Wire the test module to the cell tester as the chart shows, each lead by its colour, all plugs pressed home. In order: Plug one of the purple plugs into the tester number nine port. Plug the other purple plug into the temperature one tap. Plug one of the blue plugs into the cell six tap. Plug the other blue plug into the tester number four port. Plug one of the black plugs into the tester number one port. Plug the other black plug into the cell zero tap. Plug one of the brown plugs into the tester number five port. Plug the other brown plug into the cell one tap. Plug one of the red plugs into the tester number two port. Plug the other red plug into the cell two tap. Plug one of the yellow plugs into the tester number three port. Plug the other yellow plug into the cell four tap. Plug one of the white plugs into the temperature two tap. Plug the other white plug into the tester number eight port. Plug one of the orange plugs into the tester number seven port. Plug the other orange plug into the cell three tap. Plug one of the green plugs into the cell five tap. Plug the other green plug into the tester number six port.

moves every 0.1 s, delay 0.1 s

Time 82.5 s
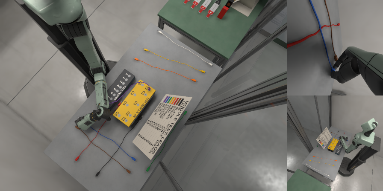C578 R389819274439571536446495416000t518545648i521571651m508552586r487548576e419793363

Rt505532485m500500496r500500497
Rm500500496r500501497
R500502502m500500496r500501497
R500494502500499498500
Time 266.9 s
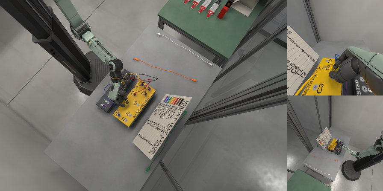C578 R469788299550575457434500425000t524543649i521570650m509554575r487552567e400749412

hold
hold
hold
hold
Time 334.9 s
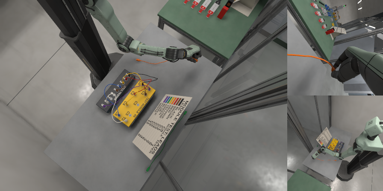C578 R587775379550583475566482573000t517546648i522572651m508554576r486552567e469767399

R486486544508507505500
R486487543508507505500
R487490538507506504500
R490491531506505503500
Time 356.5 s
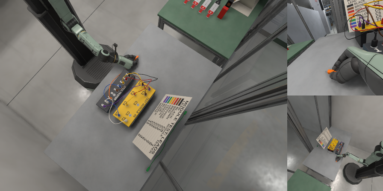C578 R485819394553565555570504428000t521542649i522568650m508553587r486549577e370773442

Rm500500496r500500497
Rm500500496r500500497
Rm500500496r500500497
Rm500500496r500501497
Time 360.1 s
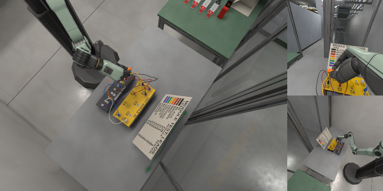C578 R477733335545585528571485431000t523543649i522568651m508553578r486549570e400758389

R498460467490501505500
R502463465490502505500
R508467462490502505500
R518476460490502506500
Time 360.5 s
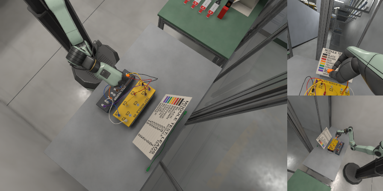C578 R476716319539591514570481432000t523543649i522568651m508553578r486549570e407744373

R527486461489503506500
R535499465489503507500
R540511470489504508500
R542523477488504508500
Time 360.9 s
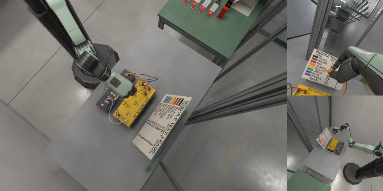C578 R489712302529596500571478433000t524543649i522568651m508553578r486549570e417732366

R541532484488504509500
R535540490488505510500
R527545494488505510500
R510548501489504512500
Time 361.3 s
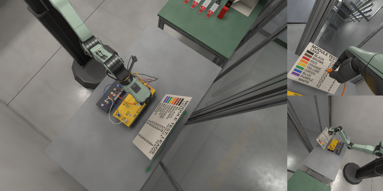C578 R504727294514598483570478432000t524543649i522568651m508553578r486549570e428730372

R493549507489504513500
R481548512489505514500
R477547514490505515500
R482547512492504517500
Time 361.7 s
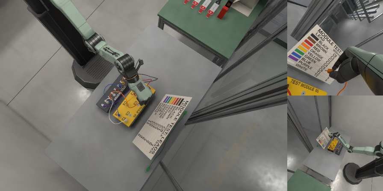C578 R498750297489593466569482430000t524543649i522568651m508553578r486549570e427744386

R489549509493504518500
R494549506493504518500
R497548504494503518500
R500545503495502516500
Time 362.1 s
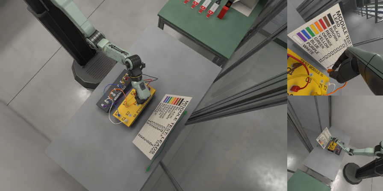C578 R493770299463583458568494427000t524543649i522568651m508553578r486549570e427748394

R502542502496502513500
R501533502498501508500
R501522502499500503500
R500511501
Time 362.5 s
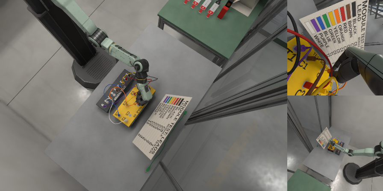C578 R493783299452576456567500426000t524543649i522568651m508553578r486549570e430747396

hold
hold
hold
hold
R500502499499500503500
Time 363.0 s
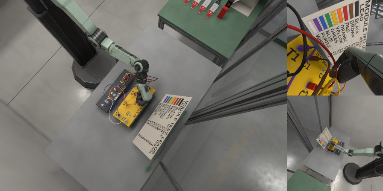C578 R493785299452576456568500426000t524543649i522568651m508553578r486549570e429748396

R500503499499500506500
R501503499499499506500
R502502499499499504500
R501501500499500502500
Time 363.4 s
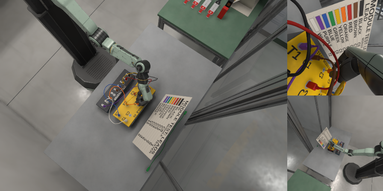C578 R493786299447571454568504427000t524543649i522568651m508553578r486549570e432746395

hold
hold
hold
hold
R499500500501500499500
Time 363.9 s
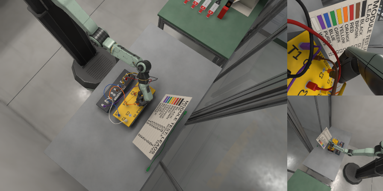C578 R493786299446570454568504427000t524543649i522568651m508553578r486549570e432746395

R499501500502500498500
R499502500502500498500
R500502500
R500503500
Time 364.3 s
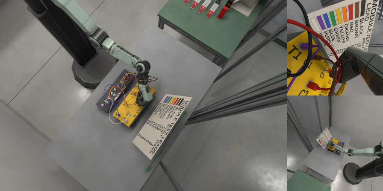C578 R493787299448573455568504427000t524543649i522568651m508553578r486549570e431746395

R500505500
R500505500
R500504500
R499504500
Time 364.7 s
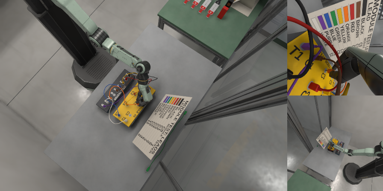C578 R493788299448573455568504427000t524543649i522568651m508553578r486549570e431746395

hold
hold
R498507501
R497511501
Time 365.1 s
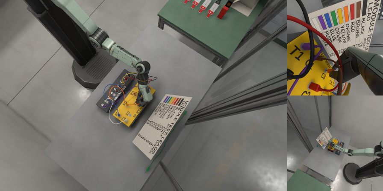C578 R493789299448573455568504427000t523543649i522568651m508553578r486549570e431746395

R497509501
hold
hold
hold
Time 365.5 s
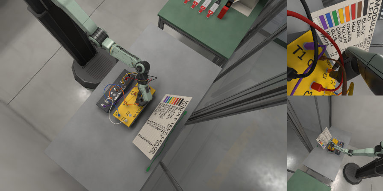C578 R493790299448573455568503427000t523543649i522569651m508553578r486549570e431747396

R497510500
R496514501
R495516501
R495515501
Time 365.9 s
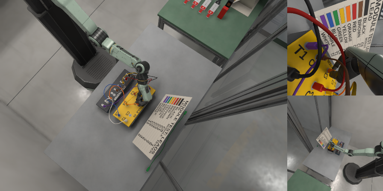C578 R493791299448573455568503427000t523543648i522569651m508553578r486549570e430747396

R495515501
hold
hold
R494516501
R493518501
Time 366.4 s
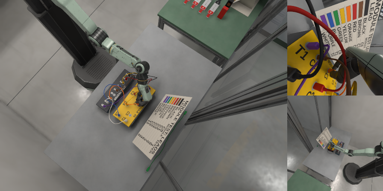C578 R493791300449572454568502427000t523544648i521569651m508553578r486549570e430747396

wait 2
R494517500
hold
R494516500
R496512500
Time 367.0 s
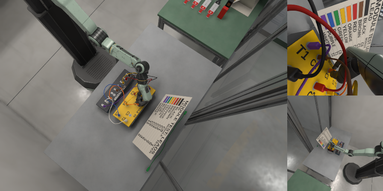C578 R493792300449572454568502427000t521545648i521570651m508553578r486549570e430747396

R497507499
R499503499
R500499499
R500499500
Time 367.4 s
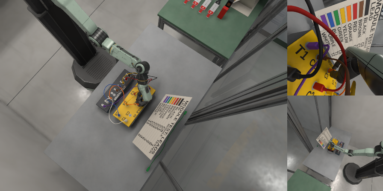C578 R493791300448573455568503427000t523544648i522570651m508553578r486549570e430747396

hold
hold
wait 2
R500502500t495496501i499502499m500500506r500499507
R500504500t494492501i498506499
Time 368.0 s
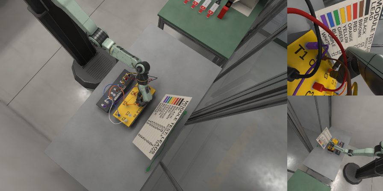C578 R493791299448573455568504427000t523544648i522570651m508553578r486549570e431747396

R500504500t494488500i498510498m500500505r500499507
R501501500t497489500i499509499m500500503r500500505
R503494502t500496500i499504500m500500503
R505489505t502501500i500500501
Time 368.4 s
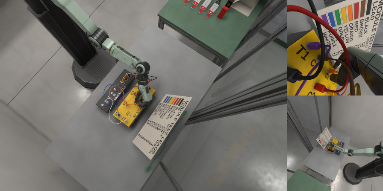C578 R493792300447573456568504427015t517532649i520580649m508553585r486548579e431746396

R508485507t502503500i500498501m500500503
R509483507
R507485505m500500502
R504490504
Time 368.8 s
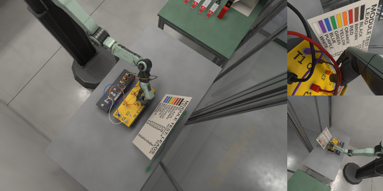C578 R496786302448573455568504427012t519534649i520579650m508552588r486548580e433746396

R502495502m500500501
R501498501
hold
hold
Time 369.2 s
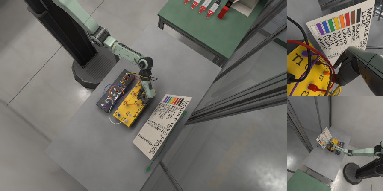C578 R497783303448573455568504427012t519534649i520578650m508552589r486548580e434745397

hold
R500492500502499500500t500499500
R500483500504498499500t501497500i500502500
R500478500508495498500t500497500
R501477500512492497500
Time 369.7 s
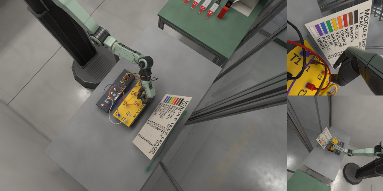C578 R498778304449575457570507429014t519533649i520579650m508552590r486548580e433744395

R503476500513490496500
R505476501514489496500
R508476501514489495500
R513477501513488495500
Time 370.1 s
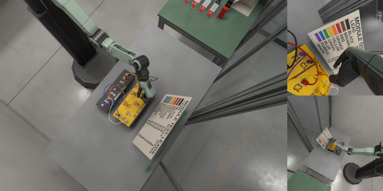C578 R500768304460585466581515443016t519531649i521580650m508553590r486548580e434739388

R517480502513488495500
R521484503513488494500
R523489503512489493500
R522493503510490494500
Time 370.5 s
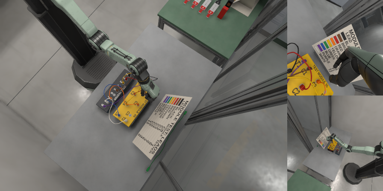C578 R507761306471592475590517460016t519531649i521580650m508553590r486548580e436732382

R518496503507492495500
R512498503505495496500
R506500502
R502500500501499499500
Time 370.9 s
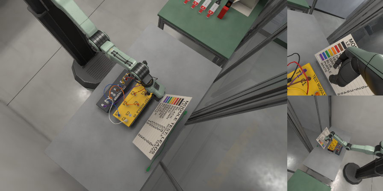C578 R516759308480597483595515473016t519531649i521580650m508553590r486548580e438725377

hold
hold
hold
B500500494
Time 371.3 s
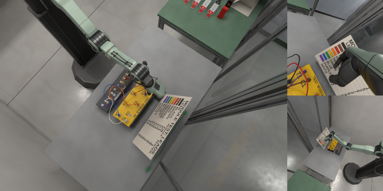C578 R516759307481597484595515474016t519531649i521580650m508553590r486548580e438725376

B500500482
B500500469
R498500498 B500500459
B500500451
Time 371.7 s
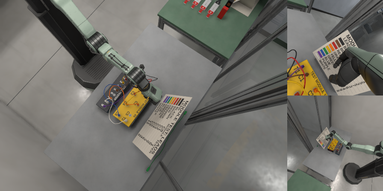C578 R509759300480597484594515469016t519531649i521580650m508553590r486548580e434725373

R498500499 B500500445
B500500442
B500500443
B500500446
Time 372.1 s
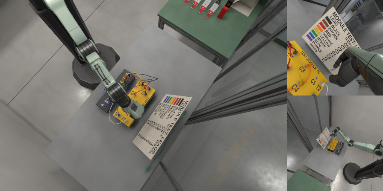C578 R482759277478597488588515454016t519531649i521580650m508553590r486548580e420725361

B500500451
B500500459
B499500470
R502500501 B499500483
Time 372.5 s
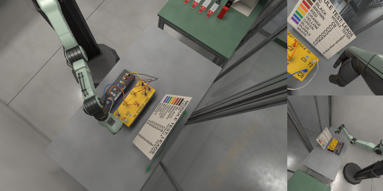C578 R452759259476597492579514440016t519531649i521580650m508553590r486548580e404725352

R503499502 B501500494
B507500500
B515500501
B525500501
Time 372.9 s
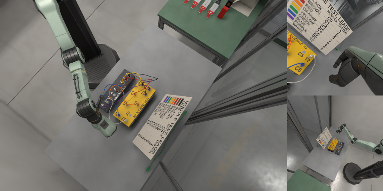C578 R449758257476597492578514439016t519531649i521580650m508553590r486548580e405725349

B534500501
B541500501
B547500501
B553500501
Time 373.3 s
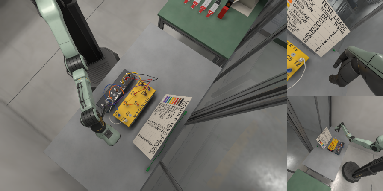C578 R455759244476597492578514439016t519531649i521580650m508553590r486548580e410725338

B557500501
B558500501
B559500501
B558500500
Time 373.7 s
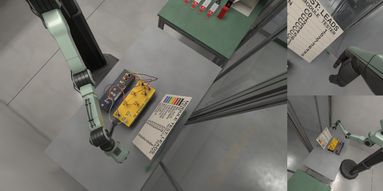C578 R467759222476597492578514439016t519531649i521580650m508553590r486548580e422725316

B555500500
B550500500
B545500500
B538500500
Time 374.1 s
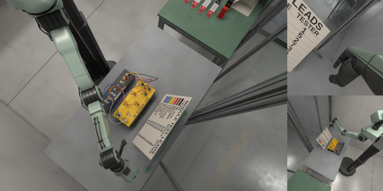C578 R479759201476597492578515439016t519531649i521580650m508553590r486548580e434725295

B530500500
B521500500
B512500500
hold
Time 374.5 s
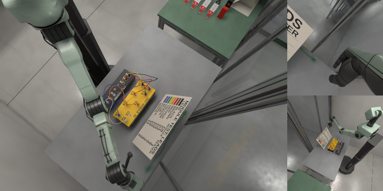C578 R486759188476597493578515439016t519531649i521580650m508553590r486548580e441725281

hold
hold
hold
hold
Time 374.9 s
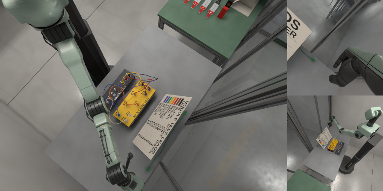C578 R486758188476597492578514439016t519531649i521580650m508553590r486548580e441725282

hold
hold
hold
R500501500
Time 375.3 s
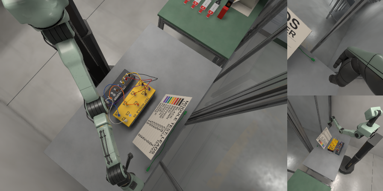C578 R486759188476597492578515439016t519531649i521580650m508553590r486548580e440725281

R500505500e500505500
R500511500e500512500
R500517500e500518500
R500521500e500521500
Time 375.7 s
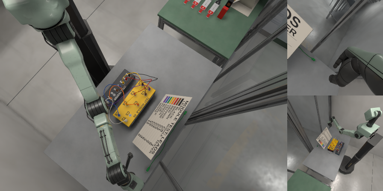C578 R486761188476597492578514439016t519531649i521580650m508553590r486548580e440727282

R500525500e500523501
R500526500e500523501
R500523500e500522501
R500522500e500521500
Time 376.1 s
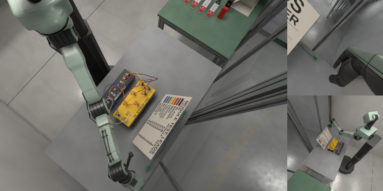C578 R486772188476597492578515439016t519531649i521580650m508553590r486548580e440737282

R500520500e500520500
R500519501e500520500
R500519500e500520500
R500520500e500520500
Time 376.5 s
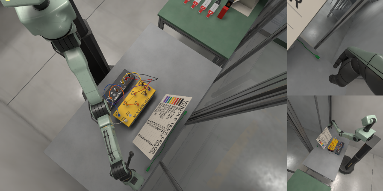C578 R486782188476597492578514439016t519531649i521580650m508553590r486548580e440746282

R500519500e500520500
R500520500e500520500
R500520500e500520500
R500519500e500520500
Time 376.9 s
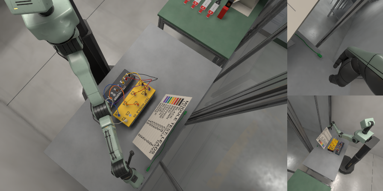C578 R486792188476597492578515439016t519531649i521580650m508553590r486548580e440758282

R500519500e500521500
R500518500e500521500
R500514500e500518499
R500508500e500511499
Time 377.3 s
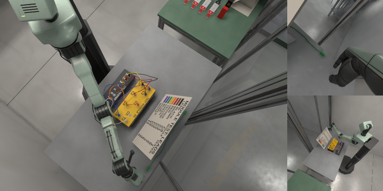C578 R486800188476597492578514439016t519531649i521580650m508553590r486548580e440767282

hold
hold
hold
hold
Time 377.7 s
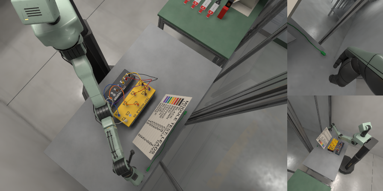C578 R486801188476597492578514439016t519531649i521580650m508553590r486548580e441767281

R505501499501498498500
R511501498502496496500
R518501498503494494500
R524504498504492492500
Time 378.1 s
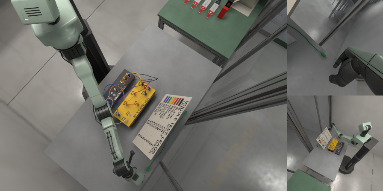C578 R488801187479598493580513442016t519531649i521580650m508553590r486548580e441766280

R530506499504491490500
R532510501504490489500
R530514503503492490500
R525516504502494492500
